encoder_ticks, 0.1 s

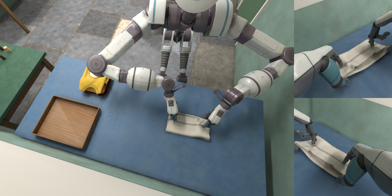R joints 111 44 -99 132 26 -73 99, 624 -6 33, 12 21 -97, 99 6 14, 33, tips 21 22 153, 22 95 155, 9 55 93. L joints 83 70 -65 126 49 -46 49, 649 205 33, 6 -24 -97, -94 31 -14, 34, tips 21 -21 154, 22 -95 155, 9 -55 93. Torso joints 351. Base. Camera 952 -145 1053, -39 -6 -92, -11 99 -2
3307,2548,925,3546,2342,1220,3176,33,21,22,153,22,95,155,9,55,93,2991,2843,1310,3486,2608,1528,2604,34,21,-21,154,22,-95,155,9,-55,93,351,0,0,2048

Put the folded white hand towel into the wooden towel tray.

3302,2545,918,3541,2334,1225,3180,33,21,21,153,22,95,155,8,54,93,2981,2841,1307,3482,2600,1535,2605,34,22,-21,154,22,-95,155,9,-54,92,350,0,0,2048
